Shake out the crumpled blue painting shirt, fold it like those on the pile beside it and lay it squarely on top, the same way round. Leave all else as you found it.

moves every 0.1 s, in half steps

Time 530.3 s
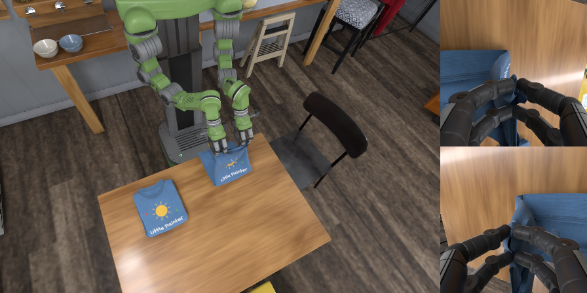C559 R514751385520589460462545581000t519490645i518506643m482508644r482493644e456739455 L543751399519589459539455419000t519510645i518494643m482494644r482504643e523739488

R488512523485500495500 L490510522487500494500
R488516526485500495500 L488516526486500492500
R486520527484500493500 L486520527483500491500
R485522530483500491500 L485524530483500491500
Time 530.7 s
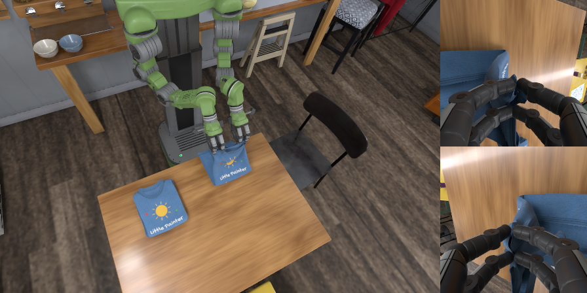C559 R512754390524583450464555575000t519490645i518506643m482508644r482493644e450747463 L541754404524583450536444425000t519510645i518494643m482494644r482504643e521747498

R485524530483500491500 L485524530484500493500
R487526529484500493500 L487526529484500493500
R489526525487500494500 L489526525487500494500
R489522521490500494500t500523487 L489522521490500494500
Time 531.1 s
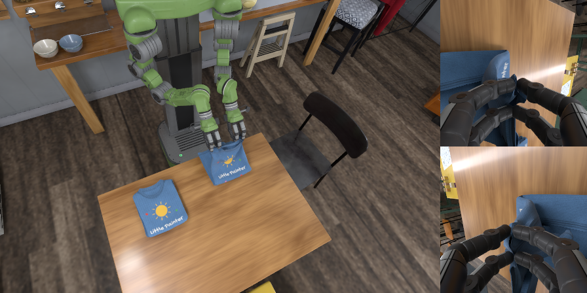C559 R509760396528576441467565568000t519490645i518506643m482508644r482493644e441755472 L538760409528575441533434432000t519510645i518495643m482494644r482504643e519755511

R494512513493500497500 L494514513493500497500
hold
hold
R498500501
